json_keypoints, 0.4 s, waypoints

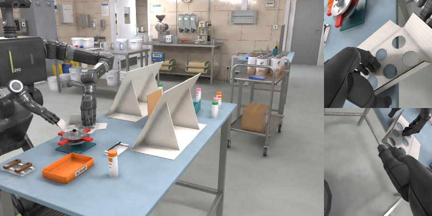R 248 -79 870, -6 -5 -100, 78 62 -8, 28, tips 55 104 74, 27 143 97, 4 150 106, -18 144 98, -40 124 84. L 422 76 882, -9 12 -99, -57 81 15, 61, tips 15 -9 125, 21 -86 125, 4 -84 125, -13 -85 122, -27 -87 109. Base. Camera 1470 -910 1380, -49 82 -30, 86 52 -1
{"right": {"points": [254.7, -72.2, 989.7, 228.8, -93.3, 872.0, 266.3, -63.9, 868.2], "thumb": [55.2, 103.8, 74.0], "index": [26.9, 143.1, 96.5], "middle": [4.2, 150.0, 106.4], "ring": [-17.5, 143.9, 98.5], "little": [-40.2, 124.3, 83.8]}, "left": {"points": [432.1, 61.4, 1000.6, 398.9, 109.1, 888.1, 444.9, 43.3, 875.9], "thumb": [15.0, -9.0, 124.6], "index": [21.2, -85.9, 125.2], "middle": [4.2, -84.5, 125.4], "ring": [-12.7, -84.9, 121.6], "little": [-27.4, -87.0, 108.8]}, "base": [0.0, 0.0, 0.000]}

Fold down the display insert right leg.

{"right": {"points": [270.3, -61.0, 1007.4, 244.5, -82.0, 889.6, 282.0, -52.5, 885.9], "thumb": [55.2, 103.8, 73.9], "index": [26.9, 143.2, 96.4], "middle": [4.2, 153.3, 101.1], "ring": [-17.5, 146.8, 95.7], "little": [-40.7, 124.7, 83.8]}, "left": {"points": [432.0, 60.7, 992.6, 395.9, 111.9, 881.9, 443.8, 43.5, 867.1], "thumb": [14.7, -8.9, 124.2], "index": [21.2, -92.1, 125.0], "middle": [4.3, -84.7, 126.3], "ring": [-12.7, -85.1, 121.6]}, "base": [0.0, 0.1, 0.000]}
